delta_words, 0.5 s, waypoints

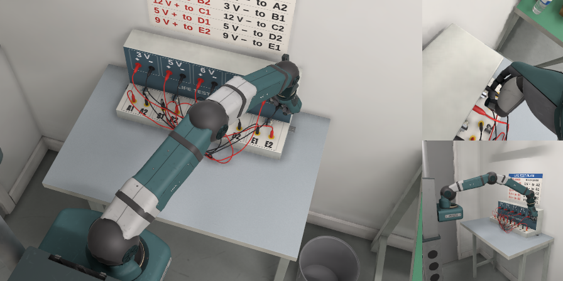R 213 1371 1042, -45 82 36, 79 55 -25, 0, tips 17 36 106, 19 56 108, 7 45 63. Base. Camera 1517, 0 83 55, 100 0 0

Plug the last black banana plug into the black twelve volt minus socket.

R left 5 down 1 near 15 tipaway 0t501500500i500500499m500498512 B500500500
